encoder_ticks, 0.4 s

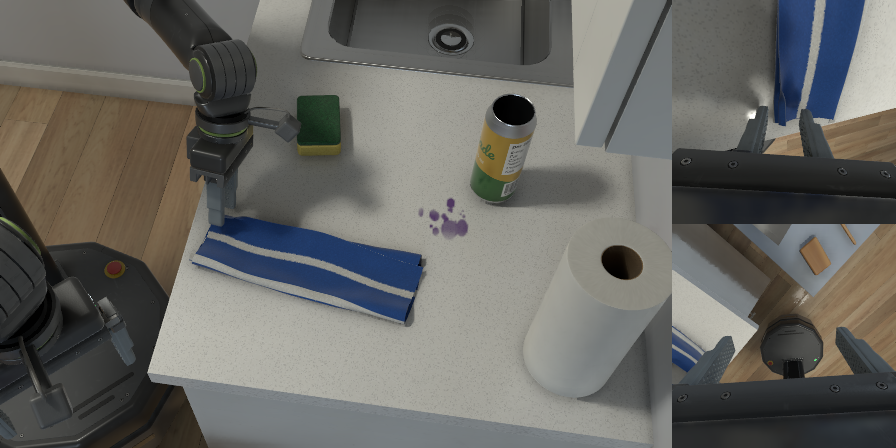R joints 54 -17 63 -6 -115 23, 600 14 1143, 0 0 -100, 0 -100 0, 110. L joints -9 21 107 36 -84 42, 378 293 940, 21 -27 -94, 57 -74 34, 34. Torso joints 945. Camera 972 49 1826, -45 33 -83, 60 80 0
2657,1850,2767,1981,745,2307,110,1942,2287,3270,2455,1096,2522,34,945

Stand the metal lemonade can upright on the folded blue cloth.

2658,1850,2765,1982,746,2307,110,1923,2400,3316,2520,1111,2549,43,945
